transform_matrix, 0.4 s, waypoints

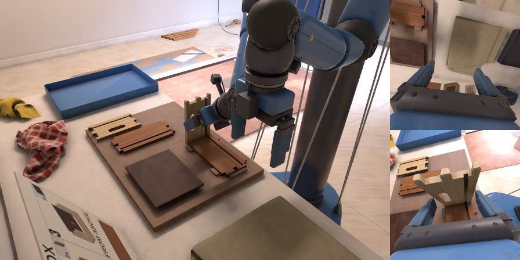R 461 -56 105, 0 -75 -66, -100 1 -1, 94. L 575 277 267, 0 0 -100, 0 100 0, 94. Base. Camera 932 595 617, -47 -68 -56, -82 57 -1
right matrix: -0.010 -1.000 -0.002 0.461 -0.662 0.008 -0.749 -0.056 0.749 -0.006 -0.662 0.105; gripper: 0.094
left matrix: -1.000 0.000 0.000 0.575 0.000 1.000 0.000 0.277 0.000 0.000 -1.000 0.267; gripper: 0.094
base: 0.000 0.000 0.000

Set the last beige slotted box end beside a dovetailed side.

right matrix: -0.168 -0.986 0.001 0.468 -0.735 0.124 -0.666 -0.024 0.657 -0.113 -0.746 0.142
